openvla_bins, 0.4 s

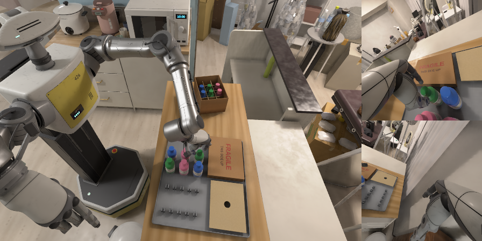R -237 203 440, 1 62 78, 88 38 -30, 71, tips 9 -10 133, 17 108 136, 6 47 81, -11 43 72. L 88 137 883, 1 62 78, -90 34 -27, 23, tips 14 -23 134, 17 -78 136, 7 -47 80, -11 -43 71. Base. Camera 900, 0 -62 -78

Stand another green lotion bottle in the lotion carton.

128 128 128 128 128 128 177 128 128 128 128 128 128 128 128 128 128 128 128 128 133 133 128 128 128 57 128 128 128 128 128 128 128 128 128 128 128 128 128 128 128
